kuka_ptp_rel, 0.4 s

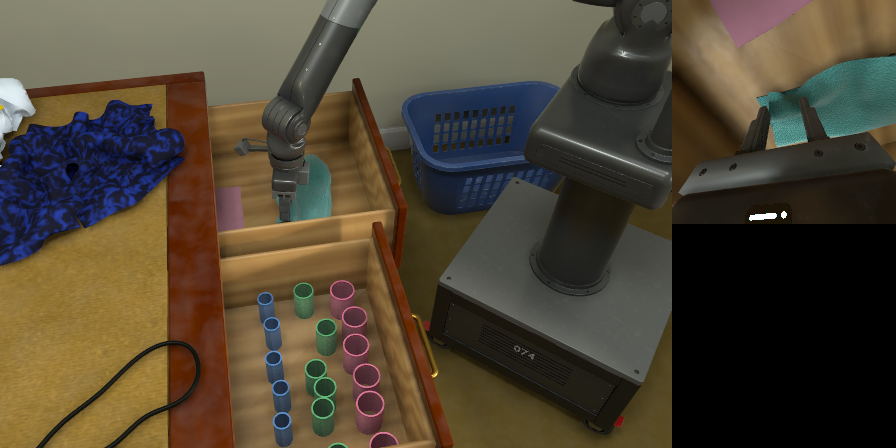R joints -21 74 38 82 -60 42 -130, 522 464 47, 5 3 -100, 54 -84 0, 43. Camera -87 1171 977, 39 -57 -73, -83 -56 0

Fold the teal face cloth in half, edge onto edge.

PTP_REL {A1 0.33, A2 0.11, A3 0.66, A4 0.49, A5 1.53, A6 1.91, A7 -0.99}
GRIP(45.9)
